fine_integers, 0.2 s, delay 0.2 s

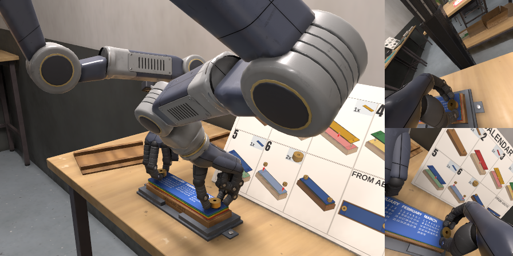R 382 -89 57, 1 0 -100, 98 -17 1, 23, tips 16 27 125, 24 63 125, 6 66 125, -10 42 56, -22 42 51. L 378 85 58, 0 0 -100, 93 37 0, 24, tips 16 -26 124, 23 -64 124, 6 -66 125, -10 -43 56, -22 -42 51. Base. Camera -85 -575 441, 61 72 -33, 76 -65 -1
38240,-8919,5668,23988,20136,67,2313,1600,2655,12469,2429,6317,12468,578,6619,12491,-1041,4249,5601,-2187,4172,5057,37762,8524,5780,-17614,-26006,-3,2372,1614,-2595,12448,2349,-6352,12416,639,-6581,12512,-1000,-4304,5571,-2192,-4216,5068,0,0,0

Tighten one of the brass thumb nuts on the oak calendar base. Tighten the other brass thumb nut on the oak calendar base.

37989,-8889,5688,12574,28772,10,3171,1537,2338,12366,2431,6922,12468,577,6947,12486,-1029,4055,6377,-2140,4014,5564,37695,8508,5632,-4470,-31084,-104,3165,1474,-2234,12428,2353,-6897,12532,654,-6943,12505,-989,-4090,6348,-2151,-3956,5690,4,8,2
